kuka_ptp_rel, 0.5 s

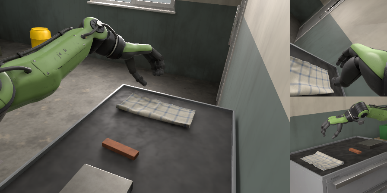R joints 12 47 92 -58 33, 561 -552 143, 21 -47 -86, 83 -38 41, 38, tips 15 20 125, 21 73 125, 4 74 125, -13 74 122. Torso joints 864. Camera -32 -738 391, 85 28 -46, 35 -93 8

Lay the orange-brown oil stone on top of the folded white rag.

PTP_REL {A1 -30.05, A2 25.62, A3 3.11, A4 29.93, A5 32.89}
GRIP(44.7)
SET_thumb({thumb_x -0.1, thumb_y -2.9, thumb_z 0.0})
SET_index({index_x 0.0, index_y 3.9, index_z 0.0})
SET_middle({middle_x 0.0, middle_y 3.2, middle_z 0.0})
SET_ring({ring_x 0.0, ring_y 3.2, ring_z 0.0})
